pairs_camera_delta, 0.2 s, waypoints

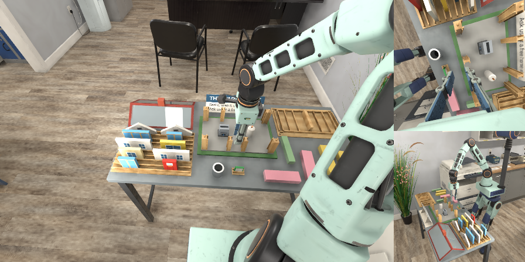R 158 19 726, 0 62 79, 6 -79 61, 34. Base. Camera 730, 0 -63 -78

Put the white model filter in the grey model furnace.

position x=+19 y=+77 z=-12 rotation rx=-0.6 ry=-0.2 rz=+0.1 grip=-4 | base forward=+0 left=+0 turn_left=+0.0
